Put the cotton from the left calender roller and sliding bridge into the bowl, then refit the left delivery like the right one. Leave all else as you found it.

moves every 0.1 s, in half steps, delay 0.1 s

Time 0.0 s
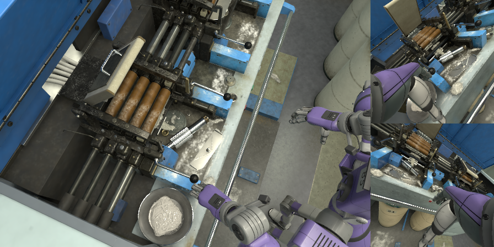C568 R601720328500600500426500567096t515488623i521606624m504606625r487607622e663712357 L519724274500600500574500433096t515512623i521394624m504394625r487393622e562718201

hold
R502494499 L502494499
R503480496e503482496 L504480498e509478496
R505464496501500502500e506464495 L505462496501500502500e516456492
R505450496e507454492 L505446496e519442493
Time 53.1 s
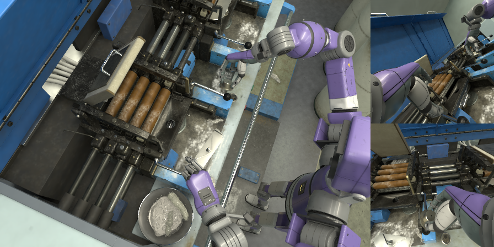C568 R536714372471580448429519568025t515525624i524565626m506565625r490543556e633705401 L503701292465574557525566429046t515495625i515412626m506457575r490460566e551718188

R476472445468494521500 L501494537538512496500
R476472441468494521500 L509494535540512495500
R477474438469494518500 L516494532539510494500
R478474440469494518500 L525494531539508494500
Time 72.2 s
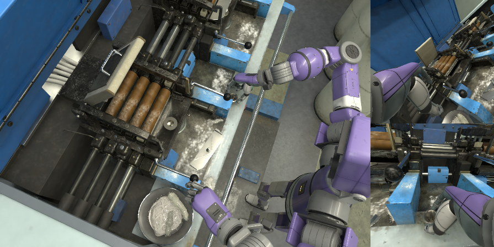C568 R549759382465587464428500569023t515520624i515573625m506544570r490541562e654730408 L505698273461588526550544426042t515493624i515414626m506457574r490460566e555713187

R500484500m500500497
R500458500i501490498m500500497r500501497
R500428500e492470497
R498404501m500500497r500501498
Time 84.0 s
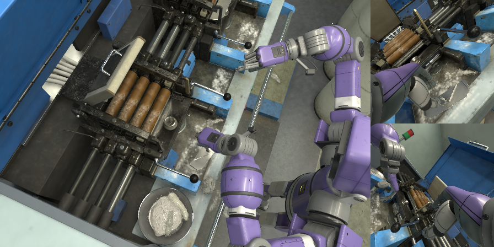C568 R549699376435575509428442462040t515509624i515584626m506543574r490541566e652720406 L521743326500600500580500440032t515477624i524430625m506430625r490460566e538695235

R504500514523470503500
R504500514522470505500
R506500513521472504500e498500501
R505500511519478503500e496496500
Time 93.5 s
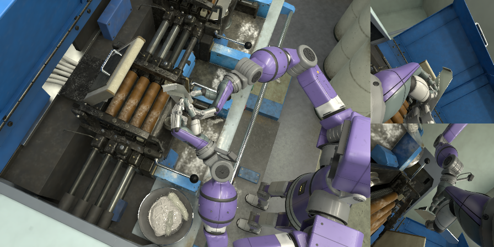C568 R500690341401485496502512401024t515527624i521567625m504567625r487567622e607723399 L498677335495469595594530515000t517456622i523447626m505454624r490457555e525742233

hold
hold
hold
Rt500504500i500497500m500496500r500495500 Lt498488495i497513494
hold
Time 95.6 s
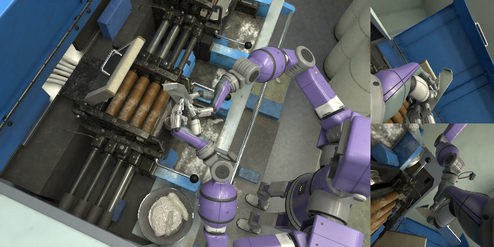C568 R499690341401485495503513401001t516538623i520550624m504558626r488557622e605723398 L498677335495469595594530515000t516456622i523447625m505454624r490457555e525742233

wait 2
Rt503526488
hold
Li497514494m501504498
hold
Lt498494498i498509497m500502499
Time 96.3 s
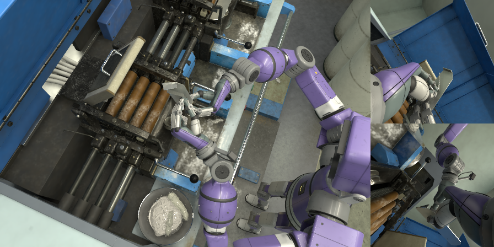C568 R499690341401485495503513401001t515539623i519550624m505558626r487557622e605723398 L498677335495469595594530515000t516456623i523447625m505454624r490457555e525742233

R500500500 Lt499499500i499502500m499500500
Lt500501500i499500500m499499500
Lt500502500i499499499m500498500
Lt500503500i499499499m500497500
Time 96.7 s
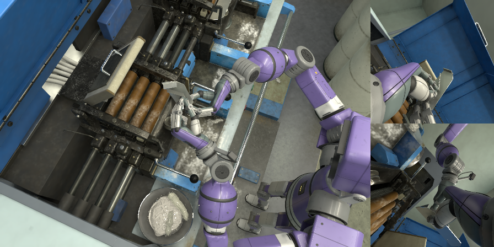C568 R499690341401485495503513401000t515539623i519550624m505558626r487557621e605723398 L498677335495469595594530515000t517456623i524444627m505454624r490457555e525742233

Lt500504500i499499499m500496500
Rt503524489m500487494 Lt499511501i500495499m500487501r500501503
Lt498520501i500488499m500481501r500503506
Rt503524489i500482492m500495498r501498500 Lt498520501i500485498m501474501r500502508
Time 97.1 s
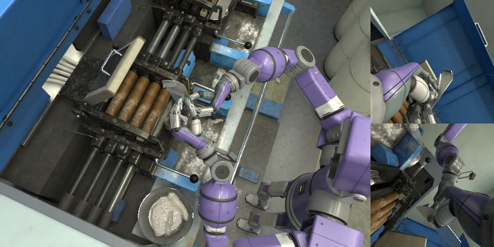C568 R499690341401485496503513401000t515541623i519552624m505553623r488553620e605723398 L499677335495469595594530515000t517461623i524440626m505450623r490457556e525742233

Lt499510501i499487499m501474501r500501506
Lt498506501i499492499m502476501r500500504
Rr500497499 Li499500500m502492501
L500502500t499500500i500505501m501506501r500500502
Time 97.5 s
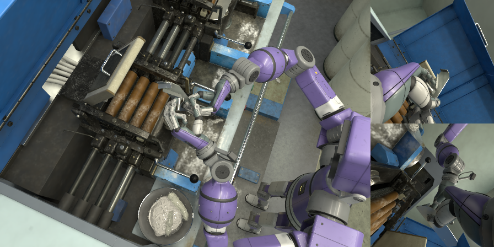C568 R499690341401485496503513401000t516541623i523552625m505553624r488554621e605723398 L498676335495469595594530515040t515478624i523424624m506421624r490459564e525742233

L501506497498500496500t500499500m500510501
L500506496495500489500i501504501m499508501e499500498
Rr500495498 L501502497494502481500t500499500
L500498500491504475500i500501500m500503500
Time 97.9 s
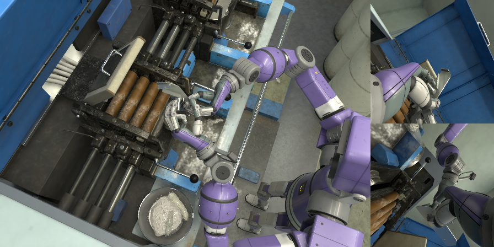C568 R499690341401485496502513401000t516541623i523552625m505553624r488553621e605723398 L498677335494470595595527515034t515477624i524429625m506427625r490459566e525742233

L497494499491504471500
L497496497490504467500m500501500
L497498497489504465500
L497498499490504467500
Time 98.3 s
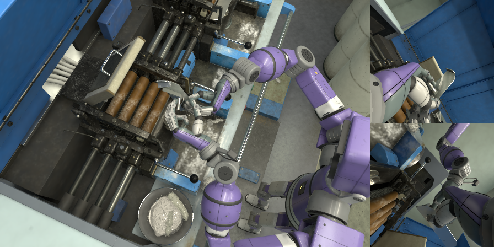C568 R499690341401485496502513401000t516541623i523552625m505553624r487552621e605723398 L498677334491478597599507511032t515477624i524430625m506430625r490459566e525736232

L497496499491504469500
L497496499490504474500
L497496499493502479500
L498498501495502485500
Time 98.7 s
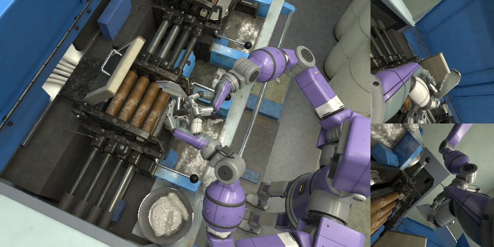C568 R499690341401485496502513401000t516541623i523552625m505553624r487552621e605723398 L497677334490487599599485508032t515477624i524430625m506430625r490459566e525729233

L500500500497500493500
Rr501495498
hold
hold
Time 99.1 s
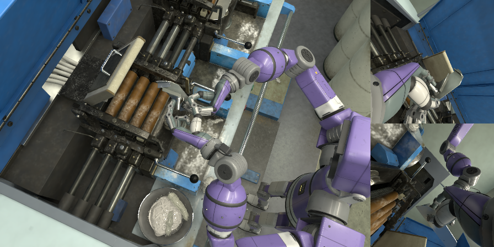C568 R499690341401485496502513401000t516541623i523552625m505553624r488552621e605723398 L497677334490490599597479508032t515477624i524430625m506430625r490459566e525727234

L498502475
L494504448e508508448
L492506427498500505500
Rt501524489i497481491m500496498r501495497 L496504427494498511500
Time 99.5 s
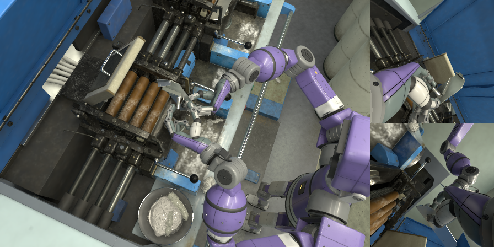C568 R499690341401485496502513401000t516541623i523552625m505553624r488552621e605723398 L496677329490490599597479508032t515477624i524430625m506430625r490459566e526728229

R501502502508500503500 L503502442488496518500
R500504504517500503500e504490500 L510498458484494527500
R501508506526502504500r500497499 L512496468480492533500
R502506505534502507500 L510496469480492533500
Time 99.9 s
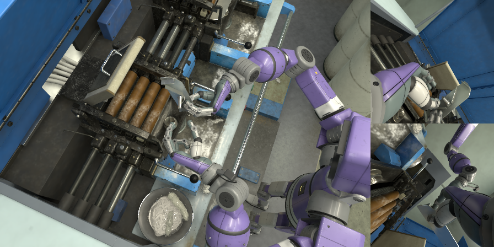C568 R499690341401484495502518402000t515541623i519552625m504552624r488550619e605722398 L496678317488496599599493512032t515477624i524430625m506430625r490459566e529729217

R501508506536500508500 L510496469480492533500
R499508507536500506500 L511498471480492533500
R499510507536502506500 L514498472480492533500e518496466
R502510504538502507500 L514496472482492534500e519496463
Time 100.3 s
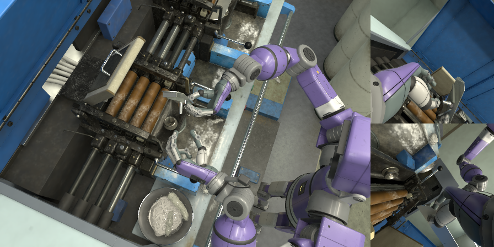C568 R500692343402481491500542409000t515541623i519552625m504552624r488550620e606720397 L498678310481507598597519517032t515477624i524430625m506430625r490459566e532729211

R502508504538502507500 L513496470482492534500
R500510504536502506500 L511500471480494533500
R501506506536500506500 L513496470480492533500
R502508505536500506500 L512498473482492532500
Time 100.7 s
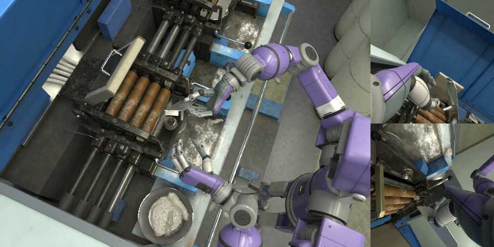C568 R500694343403479486497566425000t515541623i519552625m504552624r488551620e606717397 L501677304473515595587545518032t515477624i524430625m506430625r490459566e535729203

R501508506534502507500e506480495 L512498473482492532500
R500508504536502506500 L513496470480492533500
R501508506536502506500m500497499r501496498 L513496470480492533500
R501516506535502504500 L509502472481494530500
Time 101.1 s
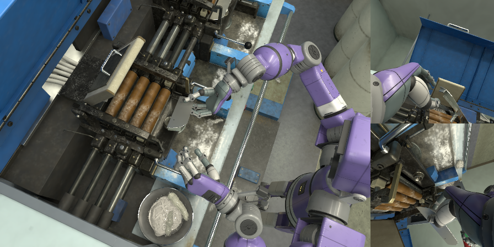C568 R500696345404479481493583445000t515540623i519551625m504552624r488551620e607714396 L503677297463520591572568515032t515477624i524430625m506430625r490459566e540729197

R503518507536504502500 L511500471482494532500
R505522506534506498500 L511498471482492532500
R509528509534510493500 L511498471480492533500
R510536513533512492500 L513500470480492533500
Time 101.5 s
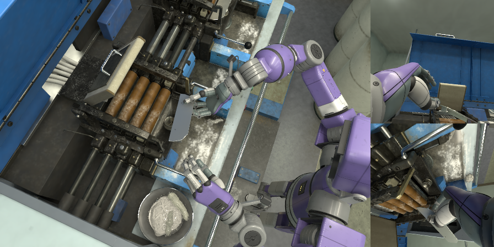C568 R501700346404483479491594468000t515540623i519551625m504552624r488551620e608711395 L505677291453522585553584508032t515477624i524430625m506430625r490459566e545730190

R512542512530514489500e508476494 L513500470482492532500
R514550511526518484500 L511500471482492532500
R515550509523520483500 L510500474482494532500
R513548510520520482500 L510498474481494530500
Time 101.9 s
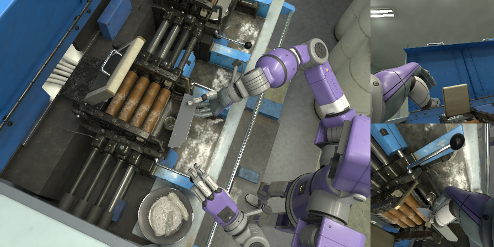C568 R503710349401496487497600492000t515540623i519551625m504552624r488551620e609707394 L507677284442521579530595497032t515477624i524430625m506430625r490459566e552732184

R510540509515516485500 L508500479485494524500
R507528506509512490500 L506500484490496517500
R503516503504506494500 L504500494495498509500
R501504502501502497500 L502500499
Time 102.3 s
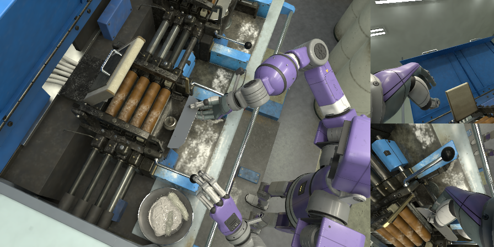C568 R505719351400507498507600503000t514540623i519551625m504552624r488552620e607704391 L508676280435518574513598488032t515477624i524430625m506430625r490459566e557733179

hold
R500500500
hold
hold
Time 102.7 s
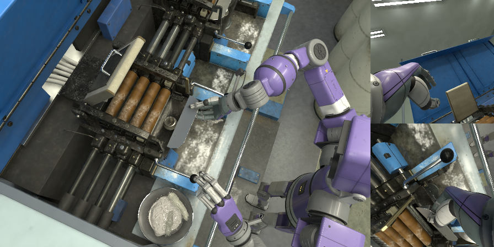C568 R505719351400509499509600504000t514540623i519551625m504552624r488552620e607704391 L509676279435517574512598487032t515477624i524430625m506430625r490459566e557733179

R493502503497500508500
R486506508496498515500
R484508509495496518500
R484506509495496518500 L500500500
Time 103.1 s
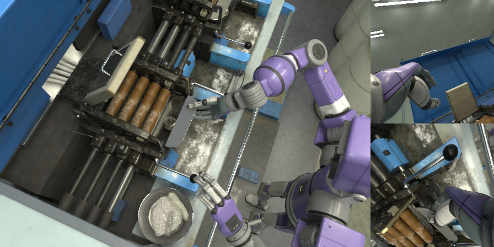C568 R503720352400502499502600502000t514540623i519551625m504552624r488552620e607706392 L509677279435518574512598487032t515477624i524430625m506430625r490459566e557733179

R480506509495498518500
R477506512495498518500
R473506512497498512500
R469504514e490506498
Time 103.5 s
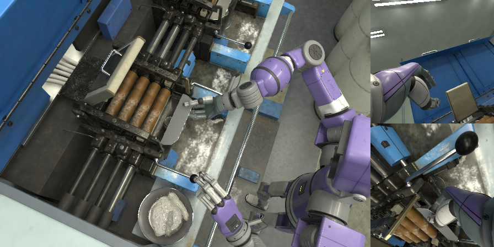C568 R499721354401490497490599499000t514540623i519551625m504552624r488552620e608711395 L509676279435518574512598487032t515477624i524430625m506430625r490459566e557733179

R469506514e488500492
R473508512
R480512509499500498500
R487518506499500494500m500498499
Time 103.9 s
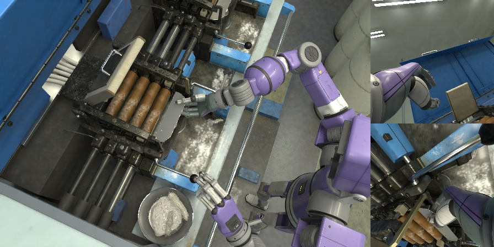C568 R493722357401489496489599499000t514540623i519551625m504552624r488552620e605712394 L509676279435517574512598487032t515477624i524430625m506430625r490459566e557733179

R491516504500500491500
R493512503500500489500
R496510502501500487500
R498510501502500484500
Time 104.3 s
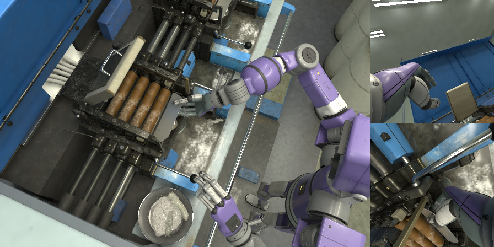C568 R491725358400495496495600499000t515539624i519551625m504552624r488549619e603712393 L509676279435517574512598487032t515477624i524430625m506430625r490459566e557733179

R499510503501500482500
R501512502500500485500
R500512500t503527487m500496497r499500500
R500512500499502494500t502528487i501484492m500496498r499502501
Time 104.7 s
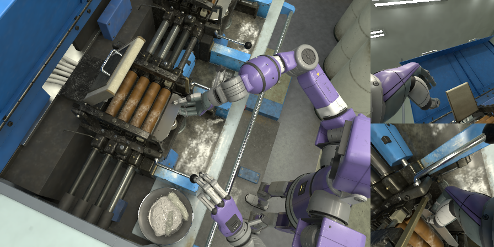C568 R491726358400505496505600499000t515538624i519549624m504551623r489547618e601710390 L509677279435518574512598487032t515477624i524430625m506430625r490459566e557733179

hold
R500510500501500497500
hold
hold
R500504500506500495500
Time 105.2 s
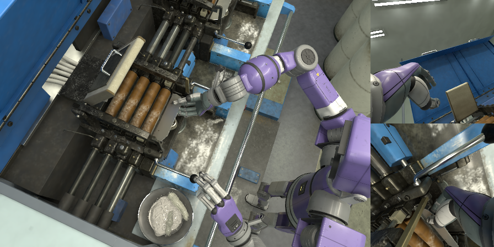C568 R491726358400506496506600499000t515537624i519549624m504548622r488549619e600710390 L509677279435518574512598487032t515477624i524430625m506430625r490459566e557733179

R499498498512500492500
R499492498516500493500
R499480498517500494500
R500482500515502495500t502525489i500482491m501496498
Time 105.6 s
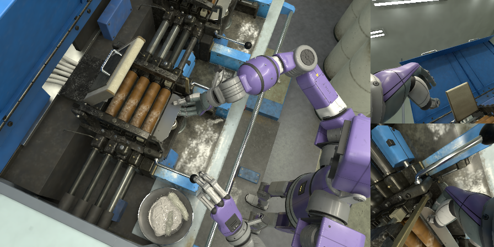C568 R490726358401511497510599506000t515540624i519551625m504550623r488550620e599708388 L508677279435518574512598487032t515477624i524430625m506430625r490459566e557733179

R498486501513500494500
R498494501509500496500
Ri498484492
R500500500
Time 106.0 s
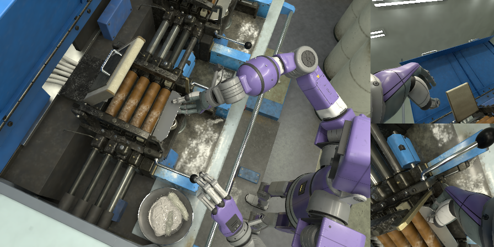C568 R490723358401514498514598515000t516540624i522551625m505551623r487551620e597705385 L509676279435517574512598487032t515477624i524430625m506430625r490459566e557733179

hold
Rm500494497r501498499
hold
hold
R500506500496500502500
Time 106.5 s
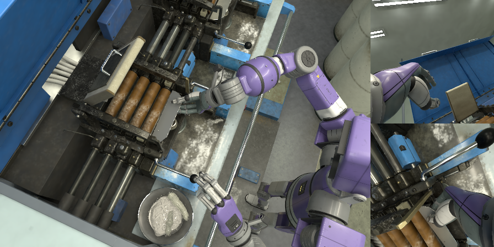C568 R490723358401514498514598516000t516540624i521551625m504551623r488551620e597705385 L509676279435517574512598487032t515477624i524430625m506430625r490459566e557733179

R502510499493500503500
R503512501491500504500
R501514502490500502500
R500512500492500501500
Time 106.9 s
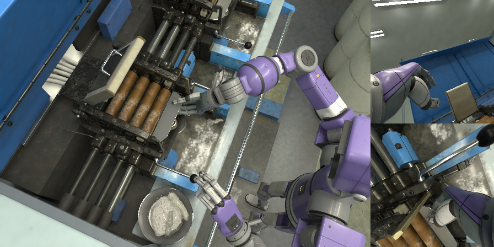C568 R491724358401512497512599511000t516540624i521551625m504551623r488551620e598707387 L509676279435517574512598487032t515477624i524430625m506430625r490459566e557733179

R500510500495500502500
R500508500495500502500e504500505
R500508500495500502500
R500504500
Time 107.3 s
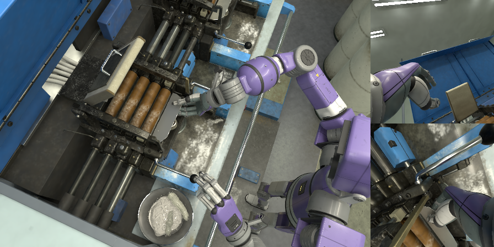C568 R491727358401510497510599506000t516540624i521551625m504551623r488551620e599708388 L509677279435518574512598487032t515477624i524430625m506430625r490459566e557733179

R500502500498500501500
Rt501524489m500493496
hold
hold
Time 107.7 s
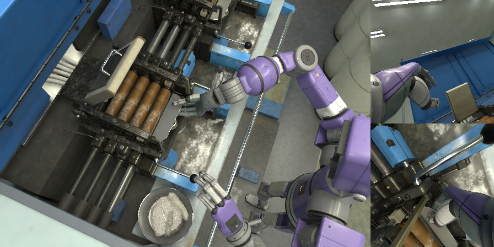C568 R491727358401510497509599505000t516540624i521551625m504551623r488551620e599708389 L509676279435517574512598487032t515477624i524430625m506430625r490459566e557733179

Rt500513495i499492496m501497498r500499500 L487492521497498499500t500505500i500494500m500494500
Rt501500500i500501500m501500500r500500501 L473484543496496495500t500511500i500489500m500489500
Rt500499500m500501500r500501500 L458480569492494492500e431468566
R503500501t500499500i500501500m500501500r500502499 L450476584492492492500
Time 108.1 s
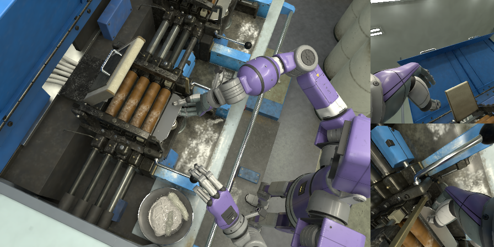C568 R491727358401510497510599505000t516539624i521553625m505552624r488552621e599708389 L505674285434521572514598485047t515484625i524422625m506422626r490459566e552732184

R515500495t500499500i500502500m500502500r500503500 L445472588492490492500
R530500489t500498500i500503500m500503500r500503500 L442472587491490491500
R539498485t500494500i500507500m500506501r500507501 L445468584492490492500
R545496482t499494500m500506501 L445468584492490492500
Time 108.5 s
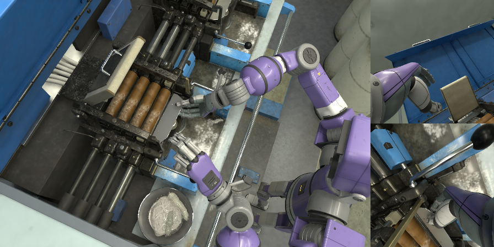C568 R495727356401510497510599505004t516536624i521555625m504555624r488555621e601708390 L493669304431530566522595480054t515488624i524419625m506419626r490459566e537723202

R547492483t499497500m500505501r500505501 L445468584495490494500e473454595
R556482488i500502500 L443470584496490495500e480456597
R568464496r500502500 L446470585497490497500e487460602
R580450508 L448470589499490498500e493464608
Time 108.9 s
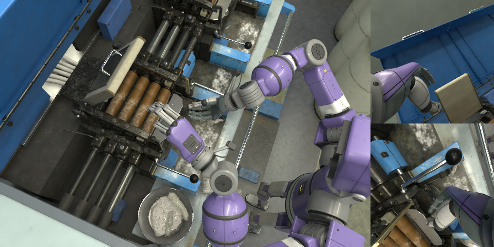C568 R506724353401510497510599505014t515532624i521561625m504561625r488561622e607706393 L481663321429536560528593477054t515488624i524419625m506419626r490459566e531714223

R588444520499502498500 L454468588500490500500
R588454531498504496500 L454476584500490500500
R584460541498504495500 L461480565500492500500
R585460548498506495500e575504521 L470484546
